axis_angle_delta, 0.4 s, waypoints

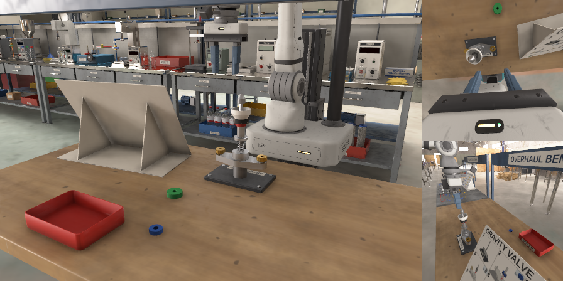R 436 -47 311, 0 -1 -100, 1 -100 1, 52. Base. Camera 1275 421 420, -81 -50 -31, -52 85 -1

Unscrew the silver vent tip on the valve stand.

position: 1.9 5.7 -1.9; rotation: 0.72 -0.01 0.70 0.7; gripper: 5.0
base: 0.0 0.0 0.0
